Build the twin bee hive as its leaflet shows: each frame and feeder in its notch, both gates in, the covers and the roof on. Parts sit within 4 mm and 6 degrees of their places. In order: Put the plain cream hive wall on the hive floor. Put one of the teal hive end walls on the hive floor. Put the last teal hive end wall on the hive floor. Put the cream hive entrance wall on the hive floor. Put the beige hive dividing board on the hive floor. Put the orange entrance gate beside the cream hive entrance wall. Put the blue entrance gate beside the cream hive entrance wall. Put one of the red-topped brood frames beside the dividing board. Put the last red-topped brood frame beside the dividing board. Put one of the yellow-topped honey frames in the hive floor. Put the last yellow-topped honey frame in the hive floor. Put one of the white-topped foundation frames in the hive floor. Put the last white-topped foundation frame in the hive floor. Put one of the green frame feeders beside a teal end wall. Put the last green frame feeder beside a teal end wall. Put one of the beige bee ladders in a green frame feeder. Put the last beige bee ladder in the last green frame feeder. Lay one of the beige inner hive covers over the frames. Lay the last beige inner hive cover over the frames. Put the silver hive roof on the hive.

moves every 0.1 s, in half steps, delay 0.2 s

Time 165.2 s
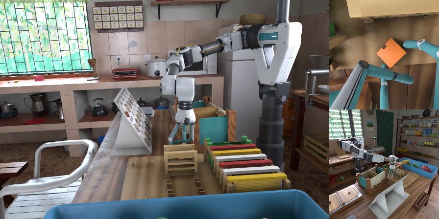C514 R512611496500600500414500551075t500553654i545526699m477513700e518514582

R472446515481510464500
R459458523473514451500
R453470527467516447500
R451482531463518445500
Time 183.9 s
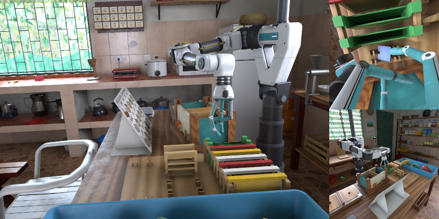C514 R553589493502599484420511559073t500553654i517510699m452528699e516510585

R502550500
R502558498500500502500
R502564498
R502564498500498502500
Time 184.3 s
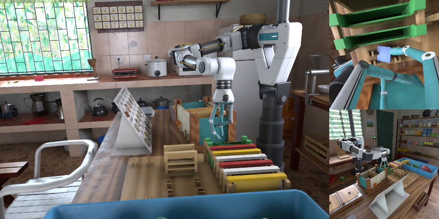C514 R553594493502599485420510559073t500553654i517510699m452528699e517512584

R500560496
R500558496
R500548496500500502500
R502538496
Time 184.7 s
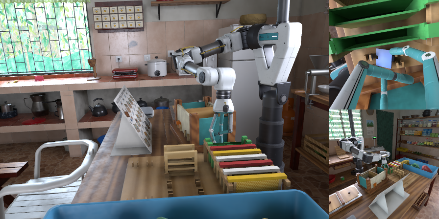C514 R552604493501599485420510559073t500553654i517510699m452528699e518517584

R502524496
hold
hold
hold
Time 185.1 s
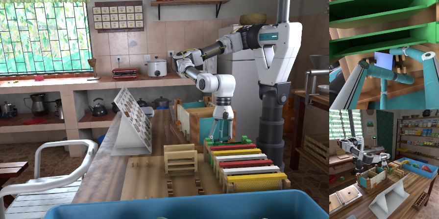C514 R552610493501599485420509559073t500553654i517510699m452528699e520520583

hold
Ri496498500m508496500
hold
hold
Ri497499500m504497500
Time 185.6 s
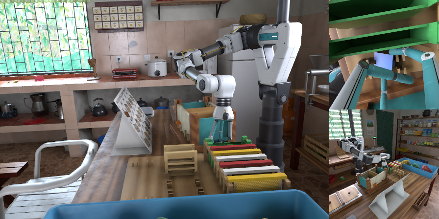C514 R552610492501599485420509559068t500553654i515509699m456526700e520521583

Ri496499500m506496500
Ri494499499m508496499
Ri493499499m509496499
Ri491500498m510497499
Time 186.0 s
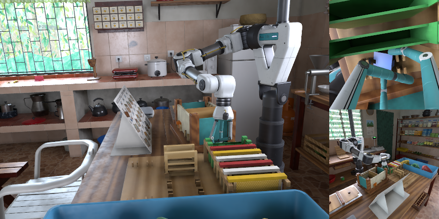C514 R552610492501599485420509559066t500553654i515507700m458523700e520521583

Ri490501498m511497499
hold
hold
R502482498
